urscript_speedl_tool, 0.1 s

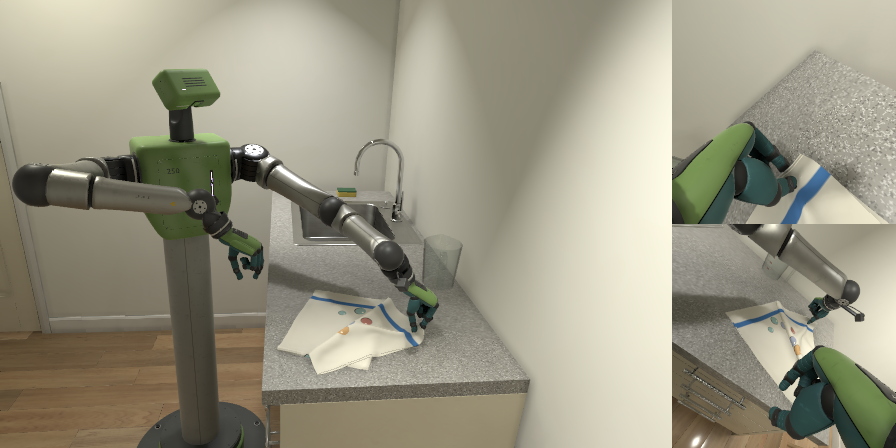R -202 548 1054, 1 100 0, 99 -1 14, 13, tips 14 27 125, 15 66 126, 6 44 74, -10 40 66, -21 39 60. L 247 673 1032, -5 100 0, -100 -5 -7, 0, tips 15 -36 125, 17 -51 126, 6 -44 66, -10 -42 59, -22 -41 53. Camera 701, 2 36 93, 100 -4 0

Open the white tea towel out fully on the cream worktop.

speedl(in_tool([0.000, 0.000, 0.000, 0.00, 0.00, 0.00]), a=5) # right
rq_move(221) # right
set_thumb([0.000, 0.000, 0.000]) # right
set_index([0.000, 0.000, 0.000]) # right
set_middle([0.000, 0.000, 0.000]) # right
set_ring([0.000, 0.000, 0.000]) # right
set_little([0.000, 0.000, 0.000]) # right
speedl(in_tool([0.000, 0.000, 0.000, 0.00, 0.00, 0.00]), a=5) # left
rq_move(213) # left
set_thumb([0.000, 0.020, 0.000]) # left
set_index([0.000, -0.030, -0.003]) # left
set_middle([0.000, 0.000, 0.000]) # left
set_ring([0.000, 0.000, 0.000]) # left
set_little([0.000, 0.000, 0.000]) # left
